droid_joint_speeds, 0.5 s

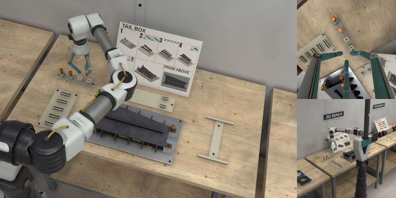R joints 80 23 -79 68 -102 94 -74, 616 -54 129, -1 0 -100, 48 -88 0, 28, tips 0 -21 200, 18 10 199, -17 10 200. Torso joints 477. Base. Camera -379 -578 1446, 57 11 -81, 27 -96 6

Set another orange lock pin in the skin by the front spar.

[-0.06, -0.39, -0.05, -0.48, -0.07, -0.15, -0.08, 0.84, 0.000, 0.000, 0.000, 0.000, 0.000, 0.000, 0.000, 0.000, 0.000, 0.000, 0.000, 0.000, 0.000]
